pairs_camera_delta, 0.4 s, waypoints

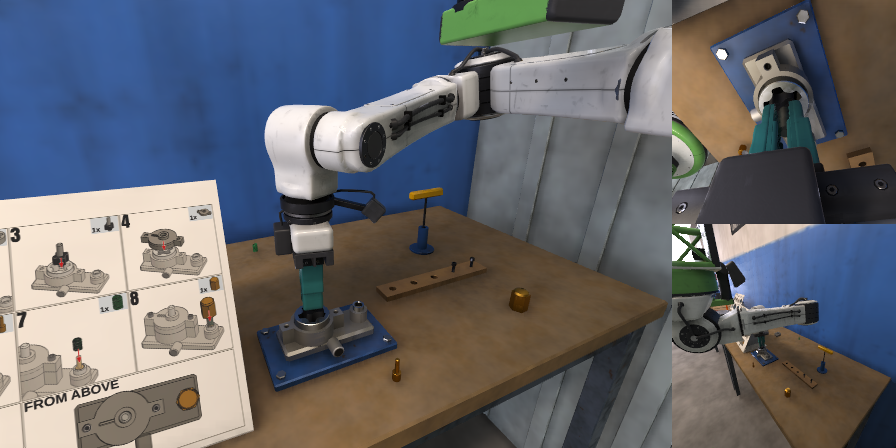R -35 105 476, 1 93 37, -21 -36 91, 11. Base. Camera 364, -2 -93 -37

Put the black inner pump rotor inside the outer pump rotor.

position x=+0 y=+5 z=+2 rotation rx=+0.4 ry=-1.1 rz=-0.8 grip=-11 | base forward=+0 left=+0 turn_left=+0.0
